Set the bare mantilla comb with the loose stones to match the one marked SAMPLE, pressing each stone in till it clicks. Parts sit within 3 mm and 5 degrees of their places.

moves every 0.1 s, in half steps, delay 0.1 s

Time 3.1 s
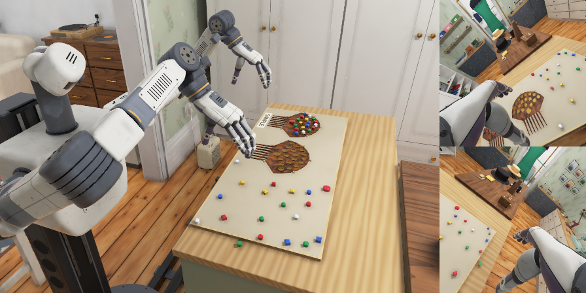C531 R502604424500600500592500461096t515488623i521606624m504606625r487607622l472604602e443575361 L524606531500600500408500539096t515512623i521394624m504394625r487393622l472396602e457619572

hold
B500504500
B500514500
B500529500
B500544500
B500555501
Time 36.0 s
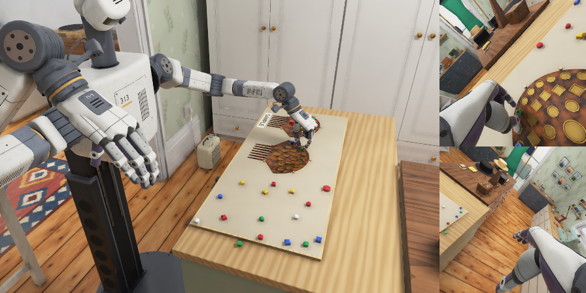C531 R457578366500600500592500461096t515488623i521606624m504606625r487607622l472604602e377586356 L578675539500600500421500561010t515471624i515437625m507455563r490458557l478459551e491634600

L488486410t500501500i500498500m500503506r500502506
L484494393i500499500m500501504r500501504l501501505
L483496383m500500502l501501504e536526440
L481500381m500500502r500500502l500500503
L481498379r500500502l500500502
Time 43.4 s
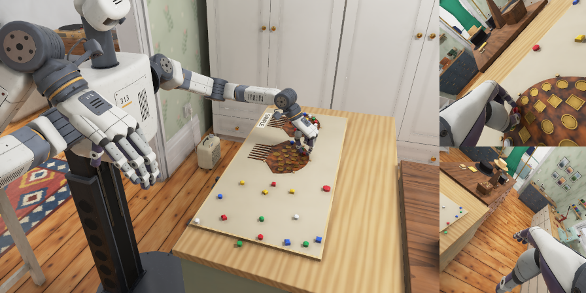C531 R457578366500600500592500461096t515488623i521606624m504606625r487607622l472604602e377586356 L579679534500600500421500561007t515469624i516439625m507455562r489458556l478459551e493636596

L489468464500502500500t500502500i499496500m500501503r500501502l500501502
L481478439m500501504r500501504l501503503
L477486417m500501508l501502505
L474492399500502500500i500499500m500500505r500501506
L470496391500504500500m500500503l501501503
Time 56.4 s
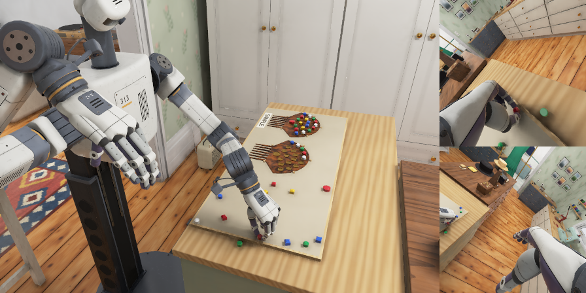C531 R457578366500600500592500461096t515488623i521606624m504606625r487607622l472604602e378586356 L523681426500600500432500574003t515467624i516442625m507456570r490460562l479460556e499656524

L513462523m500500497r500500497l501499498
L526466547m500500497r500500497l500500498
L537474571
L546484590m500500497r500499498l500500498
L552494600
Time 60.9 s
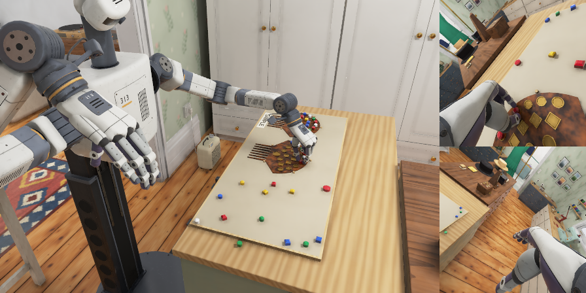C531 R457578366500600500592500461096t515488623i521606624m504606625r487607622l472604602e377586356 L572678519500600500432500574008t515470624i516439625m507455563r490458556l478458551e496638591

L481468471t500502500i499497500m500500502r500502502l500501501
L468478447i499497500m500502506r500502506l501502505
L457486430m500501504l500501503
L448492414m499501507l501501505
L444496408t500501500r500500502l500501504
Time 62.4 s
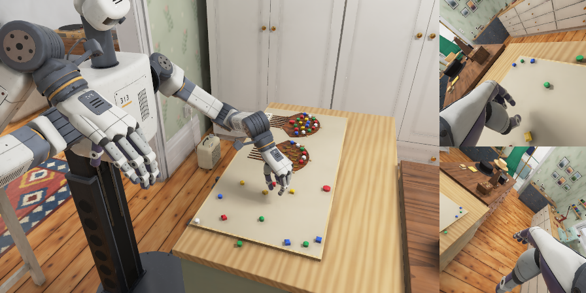C531 R457578366500600500592500461096t515488623i521606624m504606625r487607622l472604602e377586356 L537674462500600500432500574011t515472624i515435625m506456574r490460566l479461559e502653556

L446502412e503510424
L453504424
L466508443
L474512461
L487514481
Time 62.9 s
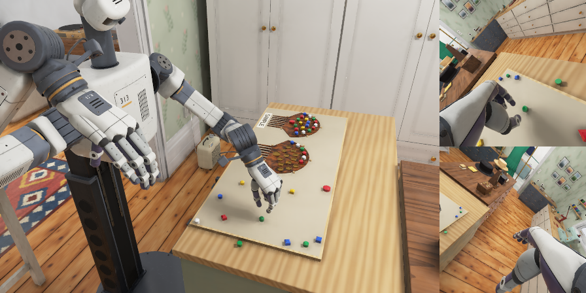C531 R457578366500600500592500461096t515488623i521606624m504606625r487607622l472604602e377586356 L527675446500600500432500574011t515472624i515435625m506456574r490460566l479461559e502656541

L494514492
L500510500
hold
hold
hold
L500512500
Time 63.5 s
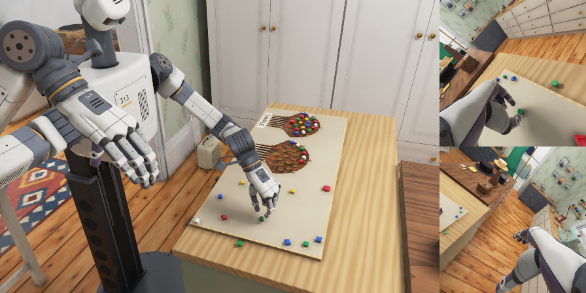C531 R457578366500600500592500461096t515488623i521606624m504606625r487607622l472604602e377586356 L526677445500600500432500574011t515472624i515435625m506456574r490460566l479461559e501656541

L500524500
L500530500
L500524500t500497500i500504500
L502514500
L502508500t500497500i500505500
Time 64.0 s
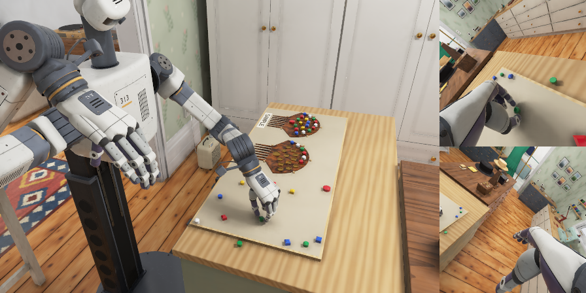C531 R457578366500600500592500461096t515488623i521606624m504606625r487607622l472604602e377586356 L526682445500600500432500574007t515470624i515438625m506456574r490460566l479461559e499658542

Lt500497500i500505500
Li500505500
Lt500501500i500501499
Lt501496499i501506498m500500499
Lt502490497i502510496m500500497r500500497l500500497
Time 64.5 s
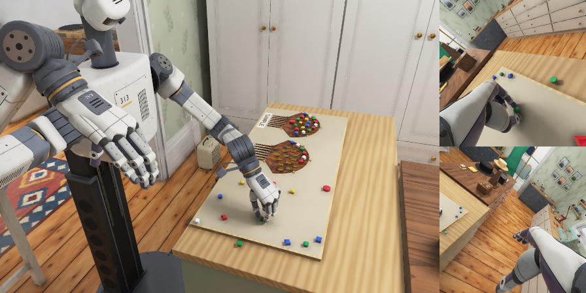C531 R457578366500600500592500461096t515488623i521606624m504606625r487607622l472604602e377586356 L527682445500600500432500574005t515469624i516441625m506456574r490460566l479461559e499658542

L500492500t502486496i502513496
L500480500i502512496m500500497r500500497
L504466508m500500497r500500497l501499498
L513462521t501487496m500500497l501499498
L526466543m500500497r500500497l501499498
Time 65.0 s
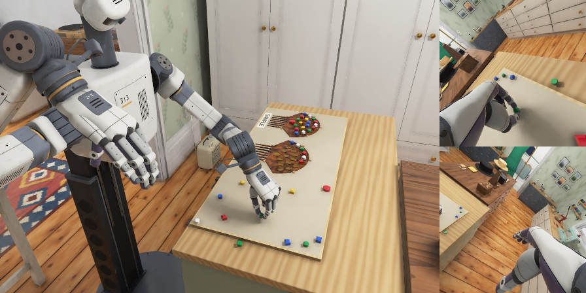C531 R457578366500600500592500461096t515488623i521606624m504606625r487607622l472604602e377586356 L528677446500600500432500574003t515468624i516442625m506456569r490460561l479460555e501656542

L537476565m500500497r500499497l500500498
L547484584
L554492596m500500497r500499498l500500498
L556498600
L558500602m500500497r499499498l500499498
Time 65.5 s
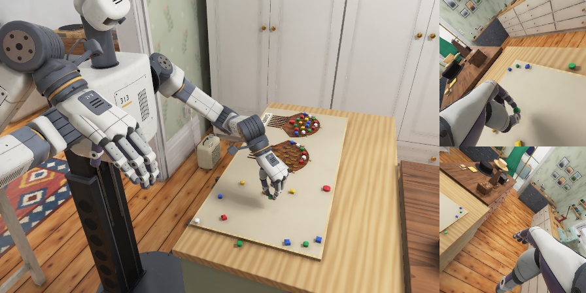C531 R457578366500600500592500461096t515488623i521606624m504606625r487607622l472604602e377586356 L538673465500600500432500574003t515467624i516442625m507455565r490459557l479460552e502653559

L558500602
L560500604
L560500602m500499499r500498499
L558500602e489462579
L558500602
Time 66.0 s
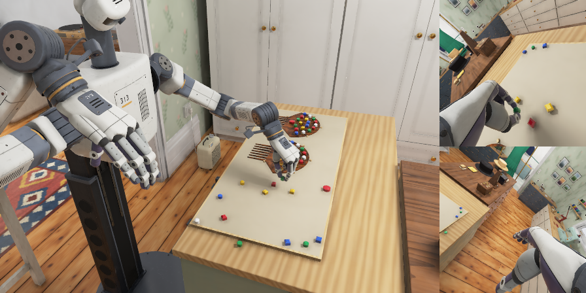C531 R457578366500600500592500461096t515488623i521606624m504606625r487607622l472604602e377586356 L552674489500600500432500574004t515467624i516442625m507455562r490457556l478459551e500646578

L558500602
L556502596
L550506586
L539512568
L530520551
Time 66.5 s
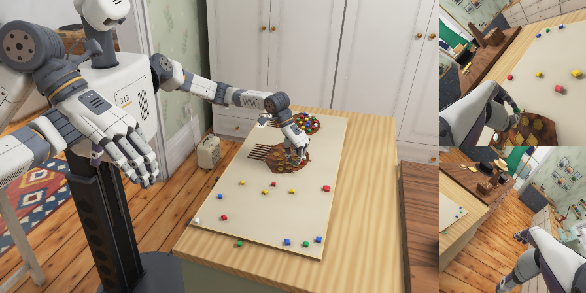C531 R457578366500600500592500461096t515488623i521606624m504606625r487607622l472604602e377586356 L564674510500600500432500574004t515467624i516442625m507454562r490457556l478459551e496639591

L517524531
L509522516
L502516504
hold
hold
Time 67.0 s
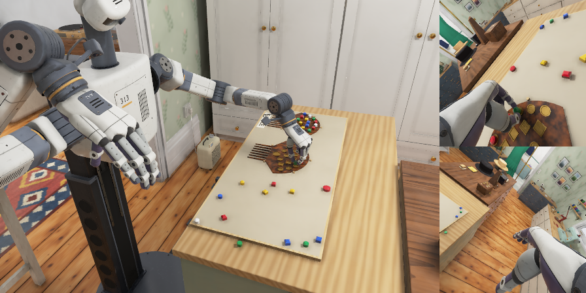C531 R457578366500600500592500461096t515488623i521606624m504606625r487607622l472604602e377586356 L567679514500600500432500574004t515467624i516442625m507454562r490457556l478459551e495639592

hold
L500502500
L502504500
L502508500
L500508500
L500508500
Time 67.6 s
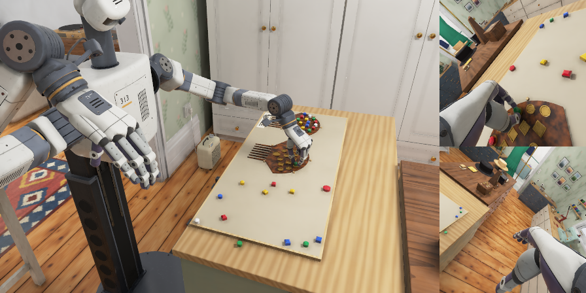C531 R457578366500600500592500461096t515488623i521606624m504606625r487607622l472604602e377586356 L567680514500600500432500574004t515467624i516442625m507454562r490457556l478459551e495639592

L500508500
L500510500
L500510500
L500508500
hold
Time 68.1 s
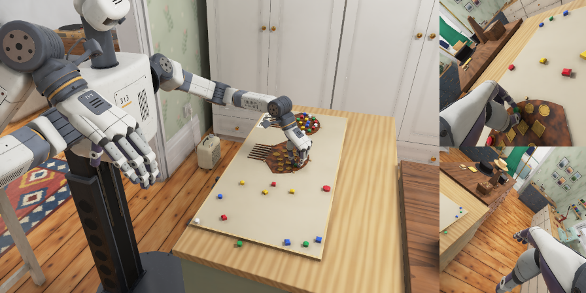C531 R457578366500600500592500462096t515488623i521606624m504606625r487607622l472604602e377586356 L567681514500600500432500574004t515467624i516442625m507454562r490457556l478459551e495640591

hold
L500502500t501490497i501509497
L500498500t500497499i500503499
L500484500t500501500i500499500
L498470498t500503500i500497500
L486462489t500503500i500497500
L469466477t500502500i499495500m500500502r500501502l500501501
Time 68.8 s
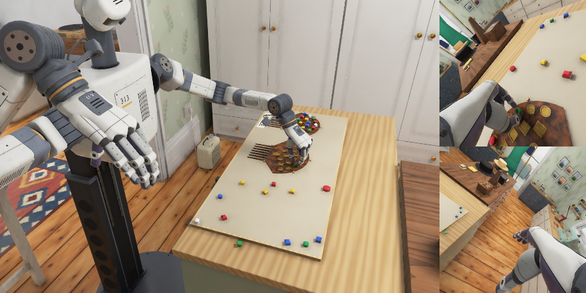C531 R457578366500600500592500461096t515488623i521606624m504606625r487607622l472604602e377586356 L565676513500600500432500574009t515471624i516439625m507454562r490457556l478459551e495639592

L448478462m500500504r500502504l500501503
L434486449m500501505r500503505
L417494435i500499500m500502507r500501506l501501505
L411496430m500501505
L405498428t500501501m499499504r500499503l500500503
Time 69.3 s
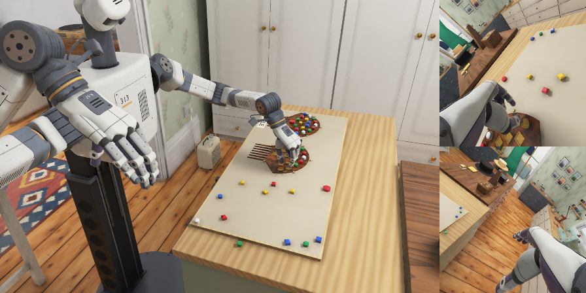C531 R457578366500600500592500461096t515488623i521606624m504606625r487607622l472604602e378586356 L550674501500600500432500574010t515471624i515435625m507456570r490459563l479460556e495641590

L405500428m499500502r500500502l500500502
L405502428m500500502r500500502l500500502
L407502428m500500502
L407500428m500500502r500501501
L407500428
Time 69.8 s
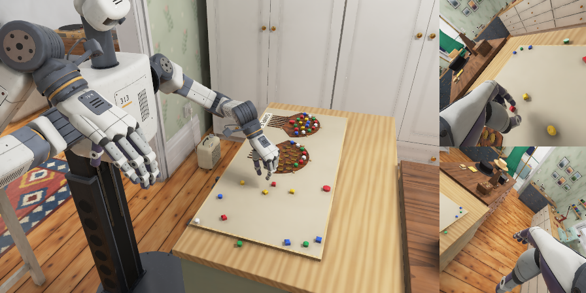C531 R457578366500600500592500461096t515488623i521606624m504606625r487607622l472604602e378586356 L528674485500600500432500573011t514472625i515435625m506456573r490459566l478460559e494650580

L407500428
L407500428
L407500428
L405500428
L407500428
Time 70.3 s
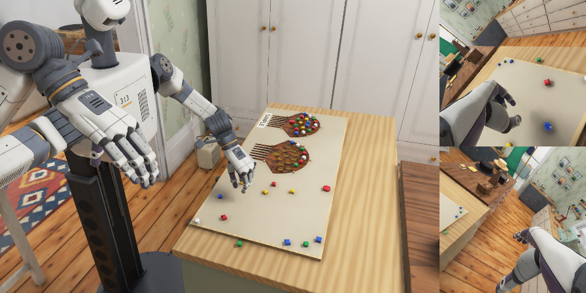C531 R457578366500600500592500461096t515488623i521606624m504606625r487607622l472604602e378586356 L504674466500600500432500573011t514472625i515435625m506456574r490460566l478460559e493661561

L405500428
L407500428
L409500430
L415502433e476516411
L426504443
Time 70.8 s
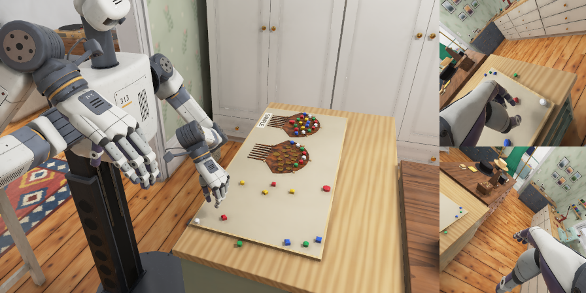C531 R457578366500600500592500461096t515488623i521606624m504606625r487607622l472604602e378586356 L485674451500600500432500574011t514472625i515435625m506456574r490460566l478460559e487667539

L442508456
L461512470
L481514487
L494514496
L498510500
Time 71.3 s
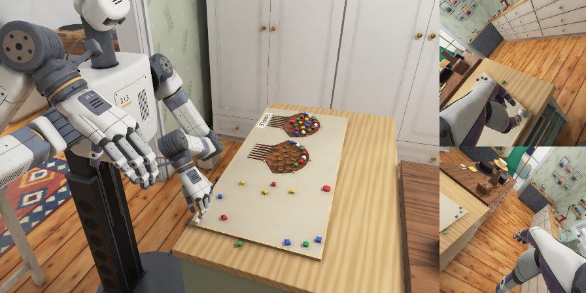C531 R457578366500600500592500461096t515488623i521606624m504606625r487607622l472604602e377586356 L476676445500600500432500574011t514472625i515435625m506456574r490460566l478460559e484669532

hold
hold
hold
L500512500
L500522500
L500528500
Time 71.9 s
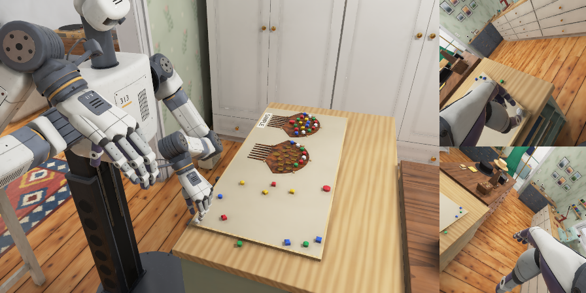C531 R457578366500600500592500461096t515488623i521606624m504606625r487607622l472604602e377586356 L476679445500600500432500574011t514472625i515435625m506456574r490460566l478460559e483669533

L500522500t500494500i500504500
L500516500
Lt500494500i500505500
L500504500t500494500i500505500
Lt500497499i500502499
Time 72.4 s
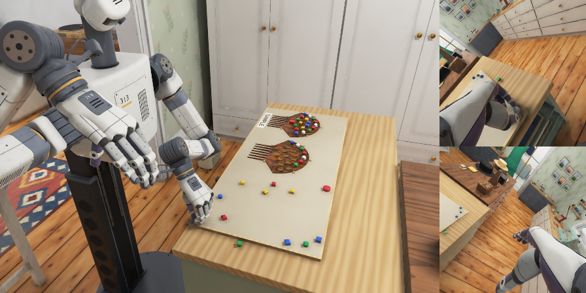C531 R457578366500600500592500461096t515488623i521606624m504606625r487607622l472604602e377586356 L476682445500600500432500574003t514466625i515439626m506456574r490460566l478460559e482670535

Lt501492497i501507497m500500499r500500499l501500499
Lt502487495i502512495m500500497r500500497l501500497
Lt502485495i502514496
L500492500i502513496m500500497r500500497l500500498
L500480500m500500497r500500497l500500498
L506468506m500500497l500499498
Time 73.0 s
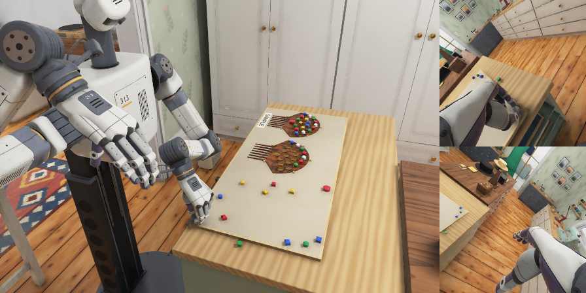C531 R457578366500600500592500461096t515488623i521606624m504606625r487607622l472604602e377586356 L476681445500600500432500574002t515465624i516440625m506456571r490460562l479460556e482670534

L521462515m500500497r500500497l501499498
L541466532
L562474549m500500497r500499497l500499498e536480551
L579484563
L589492570m500500497l500500498
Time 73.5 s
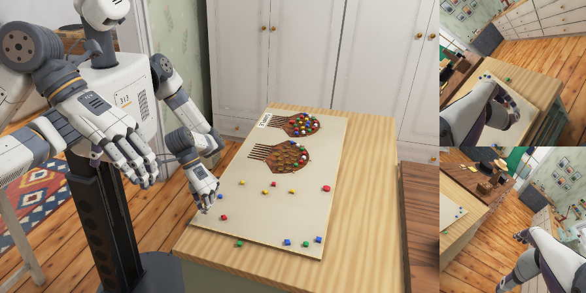C531 R457578366500600500592500461096t515488623i521606624m504606625r487607622l472604602e377586356 L484674451500600500432500574002t515465624i516440625m506456566r490460558l479459553e488667541

L593498574m500500497r500499499l500500498
L593500576
L597500576
L595500576m500499499r499499499
L595500576
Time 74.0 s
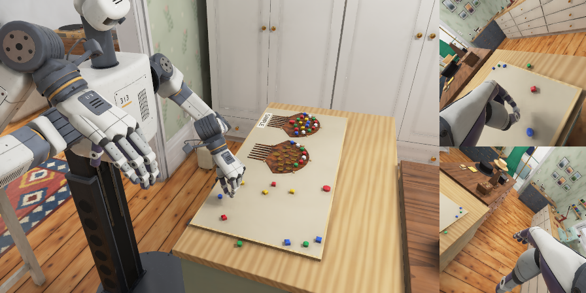C531 R457578366500600500592500461096t515488623i521606624m504606625r487607622l472604602e377586356 L506674469500600500432500574002t515465624i516440625m507456563r490459557l478459551e493659565

L595500576
L597500576e506448586
L595500576
L595500576
L595500576
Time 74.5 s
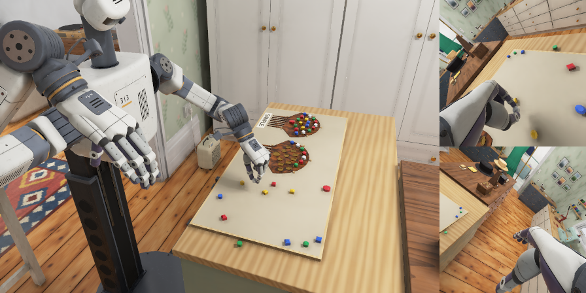C531 R457578366500600500592500461096t515488623i521606624m504606625r487607622l472604602e377586356 L531674488500600500432500574002t515465624i516440625m507455562r490458556l478459550e494648583

L595500578
L593500576
L591502572500500498500
L583506565
L566512553
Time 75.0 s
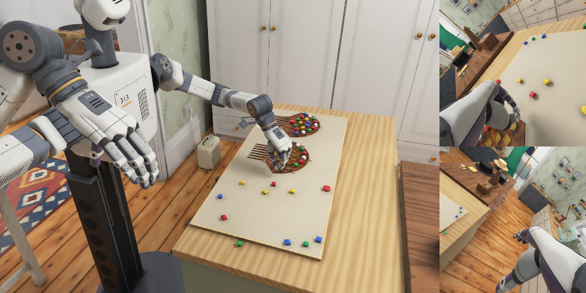C531 R457578366500600500592500461096t515488623i521606624m504606625r487607622l472604602e377586356 L550674504500600500433500574002t515465624i516440625m507455562r490458556l478459550e494639593

L550518540
L529524523
L512524510
L502518502
hold
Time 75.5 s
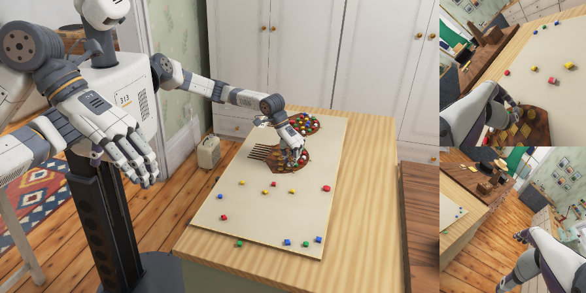C531 R457578366500600500592500461096t515488623i521606624m504606625r487607622l472604602e377586356 L559678511500600500433500574002t515465624i516440625m507455562r490458556l478459550e493639594

L500502500
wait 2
L500502502
L498504502
L498506502
L500508500
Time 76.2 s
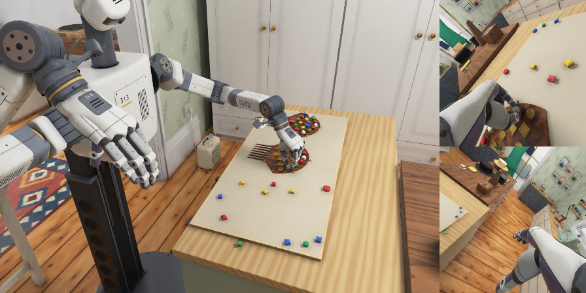C531 R457578366500600500592500461096t515488623i521606624m504606625r487607622l472604602e377586356 L559679511500600500432500574002t515465624i516440625m507455562r490458556l478459550e493639594

L500508500
L500510500
L500510500
L500510500
hold
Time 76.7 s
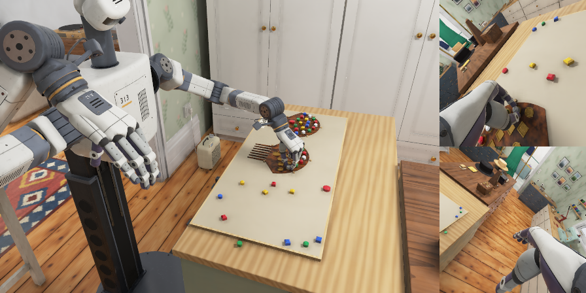C531 R457578366500600500592500461096t515488623i521606624m504606625r487607622l472604602e377586356 L559681511501600500432500574002t515465624i516440625m507455562r490458556l478459550e493639594

hold
L500506500
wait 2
L500504500t501493498i501507498
L500498500t500501500i500501500
L500484500t500502500i500498500
L496470498500502502500t500504500i500496500
L484462491500506500500i500496500
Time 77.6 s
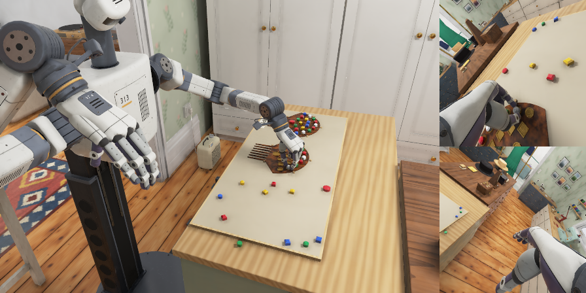C531 R457578366500600500592500461096t515488623i521606624m504606625r487607622l472604602e377586356 L559679511500600500433500574006t515468624i516438625m507455562r490458556l478459550e493639594

L465468481500512500500t500504500i499498500m500500502r500501502l500500502
L441476466500516500500i499499500m500503505r500502506l500501503
L420486453500520500500m500501505l501502506
L404494442500522500500m500501508l500501503
L395498438500522500500r500500502
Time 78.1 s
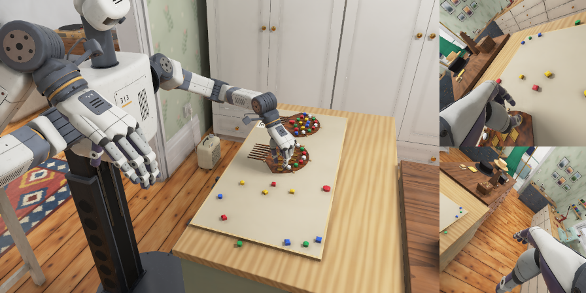C531 R457578366500600500592500461096t515488623i521606624m504606625r487607622l472604602e377586356 L545674503501600500443500582011t514472624i515435625m507457569r490460562l478460556e493639594

L391498436500522502500m500500505r500500502l500500502
L391500436500522502500
L391500434500522502500m499499502r500500502
L391500436500522500500r500500502l501500502
L391500436500522500500r500500502
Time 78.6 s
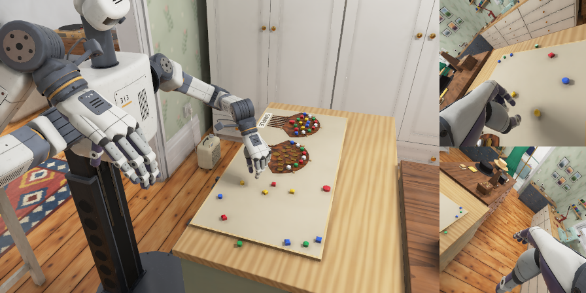C531 R457578366500600500592500461096t515488623i521606624m504606625r487607622l472604602e377586356 L519674488500600500458500591011t514472624i515435625m506456574r490460565l478460558e493645588

L391500436500522500500
L400502442500520502500
L414504449500520502500
L434508463500520502500
L457512474500518500500
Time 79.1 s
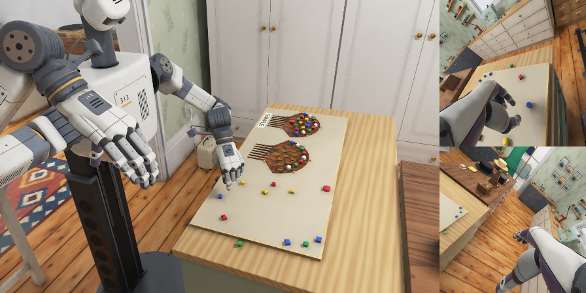C531 R457578366500600500592500461096t515488623i521606624m504606625r487607622l472604602e377586356 L497674475500600500474500597011t514472624i515435625m506456574r490460566l479460559e493654576

L477514487
L492514494
L498510500
hold
hold
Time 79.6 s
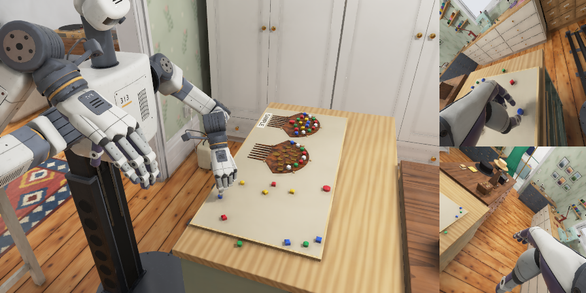C531 R457578366500600500592500461096t515488623i521606624m504606625r487607622l472604602e377586356 L494677474500600500478500598011t514472624i515435625m506456574r490460566l479460559e492655575

hold
L500512500
L500524498
L500528498
L502522498t501495500i501505500
L502514500
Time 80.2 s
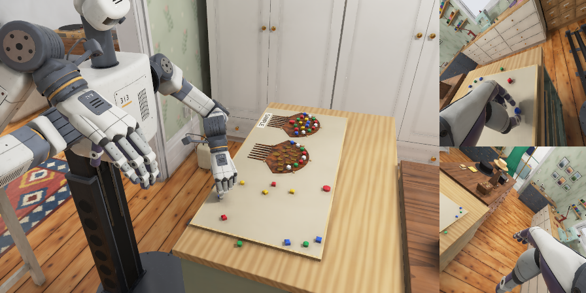C531 R457578366500600500592500461096t515488623i521606624m504606625r487607622l472604602e377586356 L495681473500600500478500598009t515471624i515436626m506456574r490460566l479460559e491656576

L500510500t500495500i500506500
Lt500496500i500505500
Lt500498499i500503499
Lt501492497i501508497m500500498r500500498l500500499
Lt501487496i502513495m500500497r500500497l500500497
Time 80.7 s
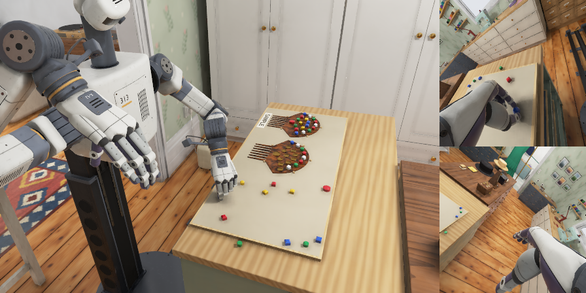C531 R457578366500600500592500461096t515488623i521606624m504606625r487607622l472604602e377586356 L495682473500600500478500598003t515467624i516441625m506456573r490460565l479460558e490656576

Lt501486495i502513495
L500492500i502513495m500500497r500500497l501499498
L500480500t502486496m500500497r500500497l501499498
L508466506m500500497l501499498
L521462513m500500497r500500497l500500498
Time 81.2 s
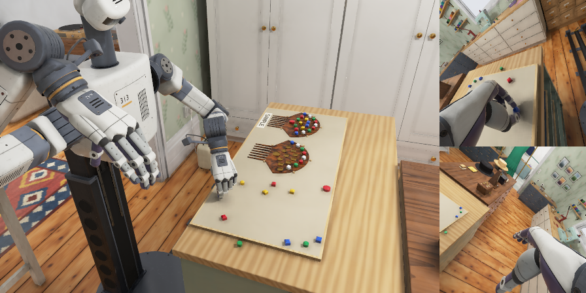C531 R457578366500600500592500461096t515488623i521606624m504606625r487607622l472604602e377586356 L495679473500600500478500598003t515466624i516441625m506455569r490460561l479459555e491656576

L543466528
L562474540m500500497r500499497l500500498
L580484551
L590492556m500500497r500499498l500499498
L595498560
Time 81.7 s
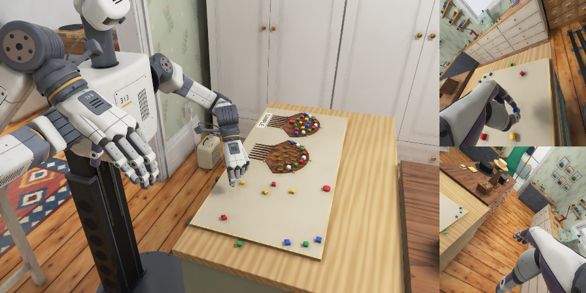C531 R457578366500600500592500461096t515488623i521606624m504606625r487607622l472604602e377586356 L512674484500600500478500598003t515466624i516441625m506455565r490459557l478459552e494646585

L597500562m500500497r500499499
L595500562
L597500564
L595500560r500498499
L597500560
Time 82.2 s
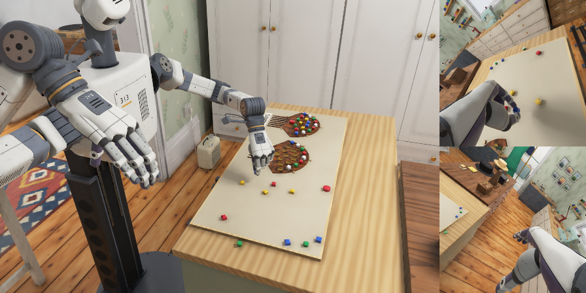C531 R457578366500600500592500461096t515488623i521606624m504606625r487607622l472604602e377586356 L532674497500600500478500598003t515466624i516441625m506455562r490458556l478458551e494637594

L592502558
L582506555
L568512545
L549520532
L529526519
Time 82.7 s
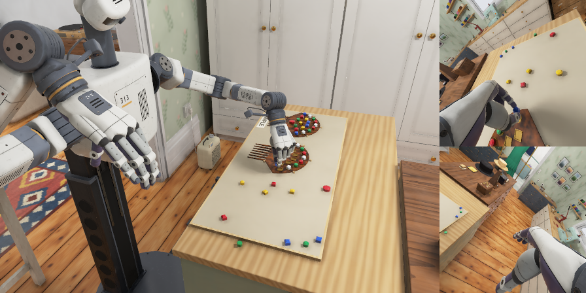C531 R457578366500600500592500461096t515488623i521606624m504606625r487607622l472604602e377586356 L550676509500600500478500598003t515466624i516441625m506455562r490457556l478458551e495634595

L512524508
L504516502
L500508500
hold
hold
